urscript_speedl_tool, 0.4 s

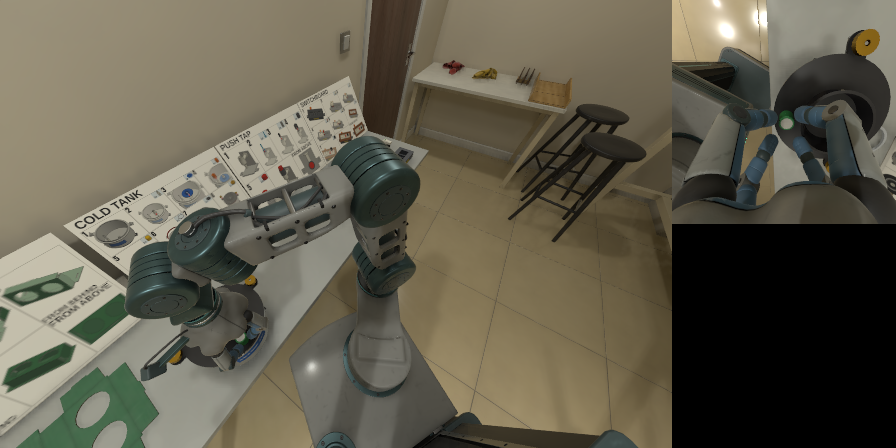R -207 514 123, 1 100 0, -19 0 98, 37, tips 0 -25 158, 32 0 158, 0 31 158, -25 0 158. Base. Camera 679, 0 77 64, 100 0 0

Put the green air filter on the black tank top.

speedl(in_tool([0.000, 0.000, 0.000, 0.00, 0.00, 0.00]), a=5)
rq_move(215)
set_thumb([0.000, 0.012, 0.000])
set_index([-0.033, 0.000, -0.004])
set_middle([0.000, -0.026, -0.002])
set_ring([0.013, 0.000, 0.000])
set_base([0.000, 0.000, 0.000])
